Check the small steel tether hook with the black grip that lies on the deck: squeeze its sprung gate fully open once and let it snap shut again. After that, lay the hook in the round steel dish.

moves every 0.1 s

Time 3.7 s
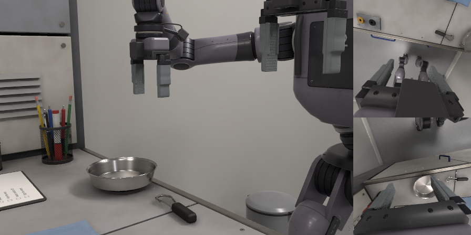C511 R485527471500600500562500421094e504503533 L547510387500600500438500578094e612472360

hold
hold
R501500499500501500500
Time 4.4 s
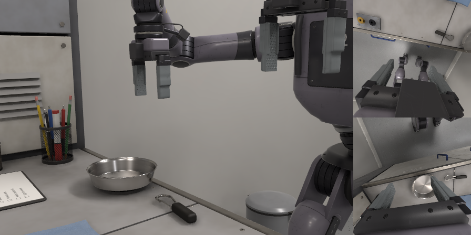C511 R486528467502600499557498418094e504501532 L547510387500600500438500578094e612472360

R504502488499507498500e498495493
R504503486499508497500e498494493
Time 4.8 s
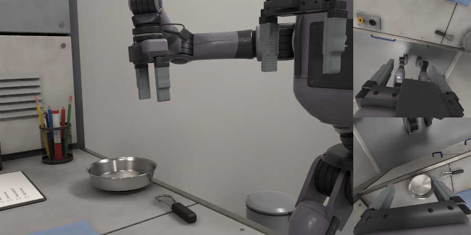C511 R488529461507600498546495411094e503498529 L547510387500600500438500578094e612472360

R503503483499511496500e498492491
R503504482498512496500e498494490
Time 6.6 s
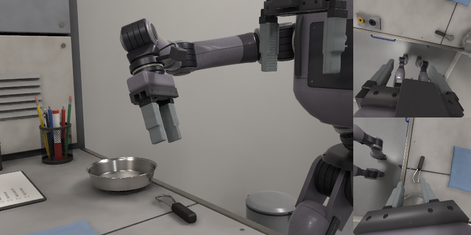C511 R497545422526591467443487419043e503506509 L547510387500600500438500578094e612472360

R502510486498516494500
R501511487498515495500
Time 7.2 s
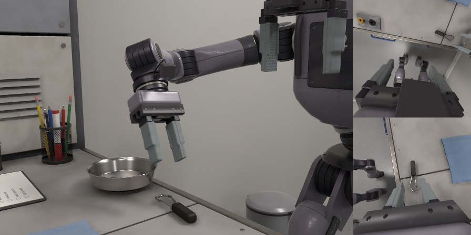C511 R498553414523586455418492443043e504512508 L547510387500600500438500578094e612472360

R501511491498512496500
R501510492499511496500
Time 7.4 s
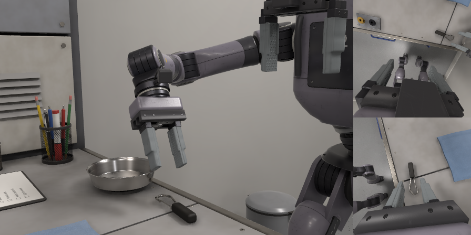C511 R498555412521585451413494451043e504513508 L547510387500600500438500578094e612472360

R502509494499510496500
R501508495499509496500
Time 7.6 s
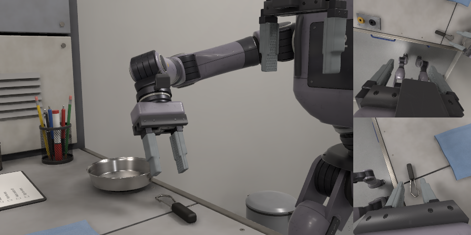C511 R498557411520584449409496458043e504515508 L547510387500600500438500578094e612472360

R500508495499508497500
R500507495499507498500
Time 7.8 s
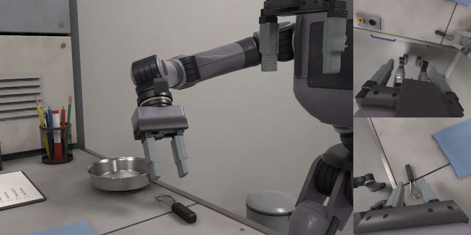C511 R498559410519583448407498463043e505516508 L547510387500600500438500578094e612472360

R500505496499506498500
R499504498499505498500
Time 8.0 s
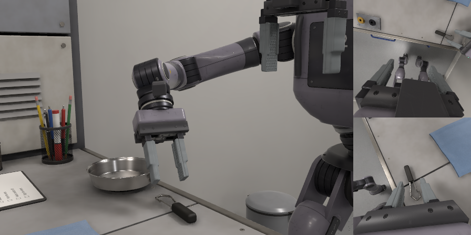C511 R498560409518582446406500467043e505517509 L547510387500600500438500578094e612472360

R499503498499504499500
R500502499500503499500
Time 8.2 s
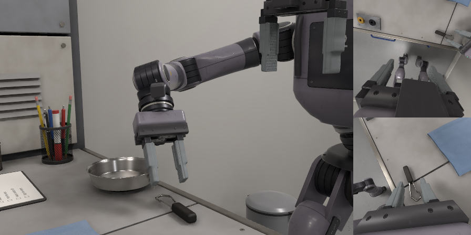C511 R498560409517582445405500470043e505517509 L547510387500600500438500578094e612472360

hold
hold
hold
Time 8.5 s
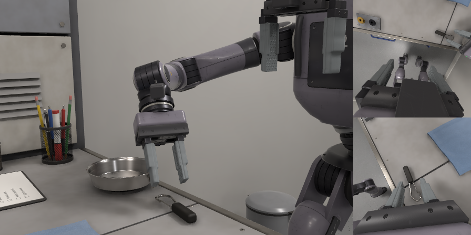C511 R498560409517582446404501471043e505517509 L547510387500600500438500578094e612472360

R500502500
R500503500499500500500
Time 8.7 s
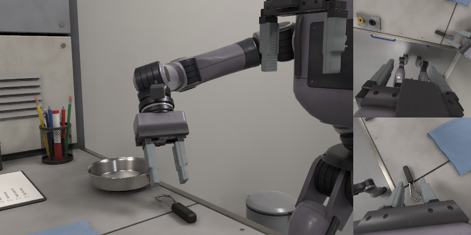C511 R498561409517582445404501471043e505517509 L547510387500600500438500578094e612472360

R501505500499501500500
R501507500499502500500
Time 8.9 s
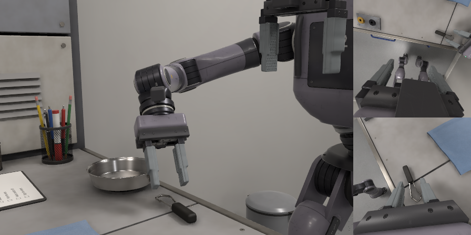C511 R499562409517582445404500472043e505518509 L547510387500600500438500578094e612472360

R501509500499502500500
R501510499498502499500
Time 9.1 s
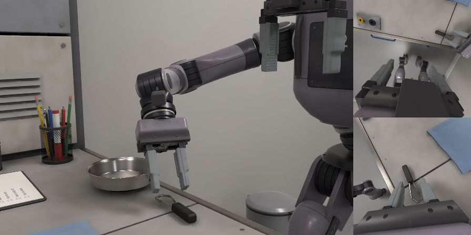C511 R499564409516581443404500473043e506519510 L547510387500600500438500578094e612472360

R501511499
R500511500498501500500
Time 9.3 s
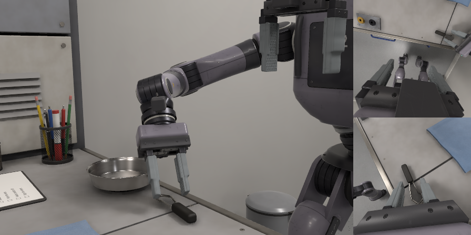C511 R499567408516580442403501474043e506520510 L547510387500600500438500578094e612472360

R501510500498502500500
R501509501
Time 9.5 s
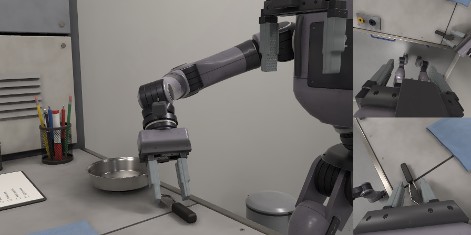C511 R499569409515579441403500475043e507522511 L547510387500600500438500578094e612472360

R500507501
R500505500499501500500
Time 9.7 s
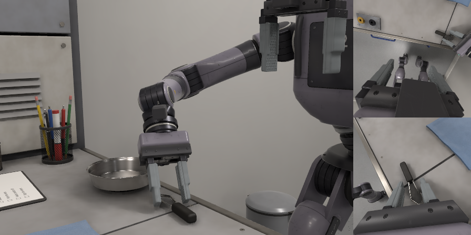C511 R499570409515579441403500476043e507522511 L547510387500600500438500578094e612472360

hold
hold
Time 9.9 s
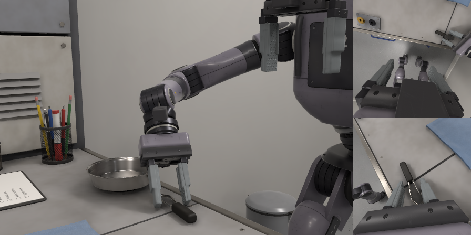C511 R499571409515579440403500476043e507523512 L547510387500600500438500578094e612472360

hold
R499498501500500500487
R498498501
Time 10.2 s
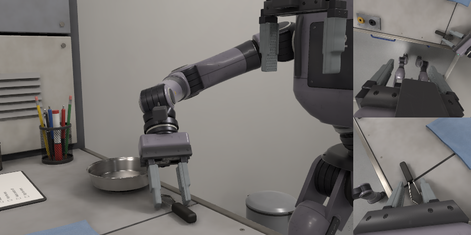C511 R499570409515579440403500476043e507523512 L547510387500600500438500578094e612472360

hold
R500499500
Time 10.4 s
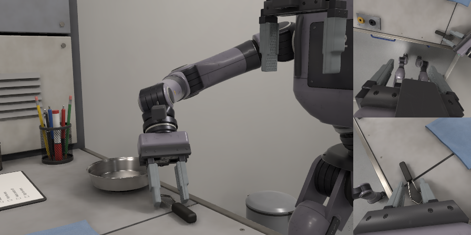C511 R499570409515579440403500476029e507523512 L547510387500600500438500578094e612472360

hold
hold
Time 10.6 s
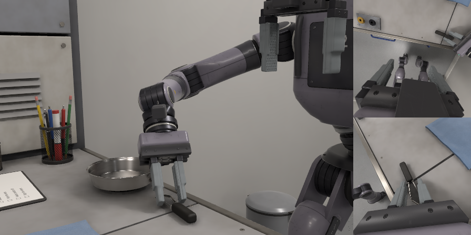C511 R499570409515579440403500476030e507523512 L547510387500600500438500578094e612472360

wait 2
R500501500500500500470
hold
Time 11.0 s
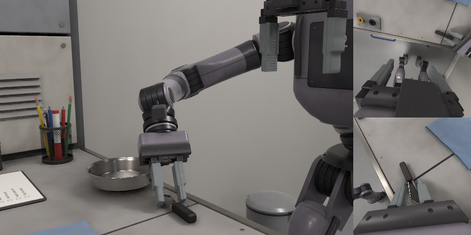C511 R499570409515579440403500476030e507523512 L547510387500600500438500578094e612472360

R500500500
hold
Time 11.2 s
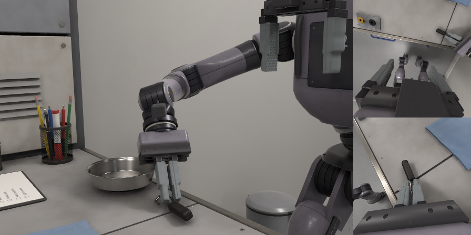C511 R499569409514578440403500476010e507523512 L547510387500600500438500578094e612472360

hold
hold
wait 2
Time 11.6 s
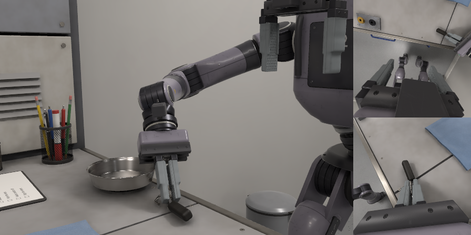C511 R499569409514578440403500476009e507522512 L547510387500600500438500578094e612472360

R501504501501500499536
hold
hold
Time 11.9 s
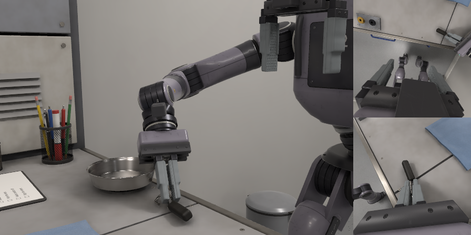C511 R499569409515578440403500476009e507522512 L547510387500600500438500578094e612472360

hold
R500501500
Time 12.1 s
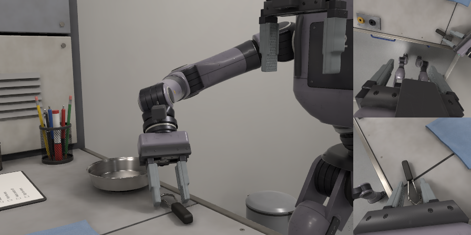C511 R499570409515579440403500476045e507523512 L547510387500600500438500578094e612473360

hold
hold
